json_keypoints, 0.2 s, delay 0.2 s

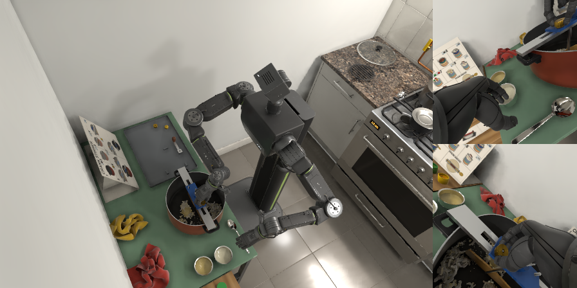R 468 125 175, 0 0 -100, 100 6 0, 19, tips 13 23 105, 19 54 105, 4 54 105, -9 36 47, -18 35 43. L 371 357 123, 0 -24 -97, -100 0 0, 35, tips 13 -15 105, 18 -63 105, 3 -63 105, -10 -64 102, -24 -66 92. Base. Camera 820 720 1620, -33 -49 -81, -88 48 6
{"right": {"points": [468.4, 125.8, 295.0, 448.4, 124.4, 175.1, 487.1, 126.6, 174.9], "thumb": [12.8, 22.9, 104.6], "index": [19.2, 54.2, 104.9], "middle": [4.4, 54.3, 105.3], "ring": [-8.8, 35.8, 47.0], "little": [-18.3, 35.2, 42.6]}, "left": {"points": [371.4, 385.9, 239.2, 343.3, 357.1, 122.9, 398.5, 356.9, 122.7], "thumb": [12.6, -15.2, 104.7], "index": [17.5, -62.9, 105.2], "middle": [3.3, -63.1, 105.1], "ring": [-10.3, -63.9, 101.9], "little": [-23.6, -65.6, 91.5]}, "base": [0.0, 0.0, 0.000]}

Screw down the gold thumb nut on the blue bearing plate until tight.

{"right": {"points": [468.4, 125.7, 296.2, 447.5, 124.4, 176.3, 488.6, 126.5, 176.2], "thumb": [12.7, 21.8, 104.6], "index": [19.3, 55.3, 104.9], "middle": [4.4, 55.4, 105.4], "ring": [-9.1, 35.6, 47.3], "little": [-18.0, 35.2, 42.5]}, "left": {"points": [371.4, 385.7, 239.3, 343.1, 357.0, 122.9, 398.6, 356.8, 122.7], "thumb": [12.5, -15.1, 104.0], "index": [18.0, -62.5, 105.0], "middle": [3.3, -63.5, 105.4], "ring": [-10.3, -63.4, 102.2], "little": [-23.6, -65.7, 91.5]}, "base": [0.1, -0.1, 0.000]}
